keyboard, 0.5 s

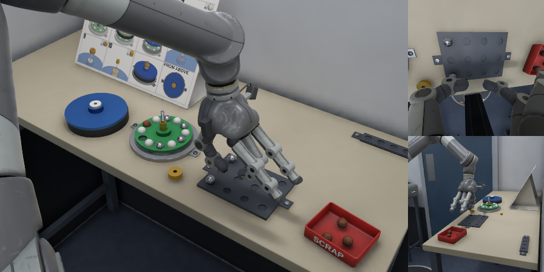R 58 641 703, 14 98 -11, 76 -18 -63, 28, tips 0 -27 158, 30 125 157, 0 24 160, -30 125 157. Camera 701, 0 61 79, 100 0 0

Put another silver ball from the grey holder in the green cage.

> a40 f13 w27 q1 x1
